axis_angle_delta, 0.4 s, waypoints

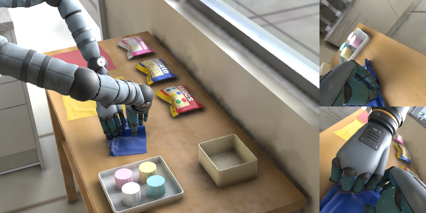R 461 -66 27, -4 9 -100, 18 98 8, 32, tips 15 24 124, 21 71 125, 4 72 125, -13 71 122, -28 73 109. L 390 -47 15, 11 -6 -99, 18 98 -3, 0, tips 13 -42 125, 21 -54 124, 2 -49 126, -13 -47 122, -28 -49 109. Camera 111 -1394 940, 27 81 -52, 93 -35 -6

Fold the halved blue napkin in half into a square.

right position: -0.1 0.1 -0.3; rotation: 0.56 0.53 0.63 0.1; gripper: 3.6; thumb: 0.0 -0.3 0.1; index: 0.0 0.1 0.0; middle: 0.0 0.1 0.0; ring: 0.0 0.2 0.0; little: 0.0 0.2 0.0
left position: -0.2 0.0 -0.6; rotation: -0.02 0.99 -0.11 0.3; thumb: 0.6 -3.4 -1.7; index: -0.1 1.3 -0.6; middle: 0.3 1.1 -0.6; ring: 0.0 -0.1 0.0; little: 0.0 0.0 0.0
